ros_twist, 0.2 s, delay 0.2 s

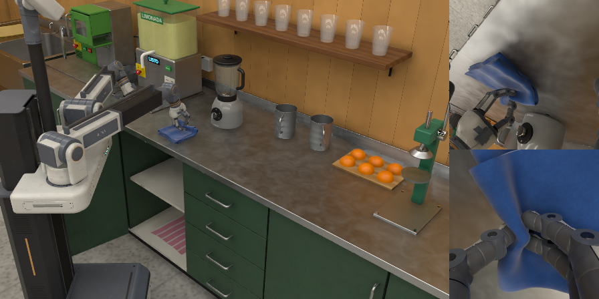R 476 465 935, 23 22 -95, -73 -60 -32, 3, tips 0 -14 146, 12 5 147, -12 6 146. L 247 545 1002, 52 -33 -79, 10 94 -33, 126, tips 0 75 146, 12 -74 147, -12 -74 147. Camera 628 -1809 2073, 2 87 -49, 100 -2 1

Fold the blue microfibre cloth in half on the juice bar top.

right_twist: {linear: {x: -0.015, y: -0.015, z: 0.033}, angular: {x: -0.02, y: 0.02, z: -0.02}}
right_gripper: {position: 0.000}
right_thumb: {thumb_x: 0.000, thumb_y: 0.000, thumb_z: 0.000}
right_index: {index_x: 0.000, index_y: 0.000, index_z: 0.000}
right_middle: {middle_x: 0.000, middle_y: 0.000, middle_z: 0.000}
left_twist: {linear: {x: -0.006, y: 0.005, z: 0.014}, angular: {x: 0.04, y: 0.02, z: 0.02}}
left_gripper: {position: 0.126}
left_thumb: {thumb_x: 0.000, thumb_y: -0.020, thumb_z: 0.000}
left_index: {index_x: 0.000, index_y: 0.024, index_z: 0.002}
left_middle: {middle_x: 0.000, middle_y: 0.022, middle_z: 0.000}
